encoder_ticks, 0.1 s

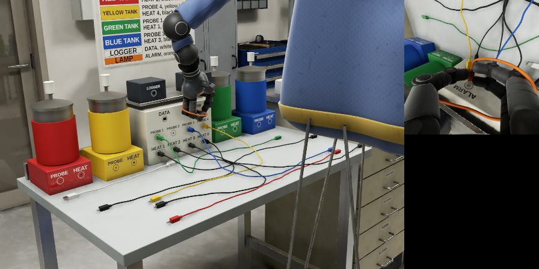R joints 101 31 -132 97 -73 -14 67, 801 -381 161, 14 -44 -89, 7 90 -44, 5, tips 0 -16 159, 15 11 159, -15 12 160. Torso joints 864. Base. Camera -270 896 575, 62 -73 -28, -77 -64 -3
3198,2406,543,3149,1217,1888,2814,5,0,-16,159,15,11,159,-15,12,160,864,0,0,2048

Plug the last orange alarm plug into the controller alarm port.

3197,2405,544,3142,1218,1890,2807,0,0,-9,154,15,7,157,-15,7,157,864,0,0,2048
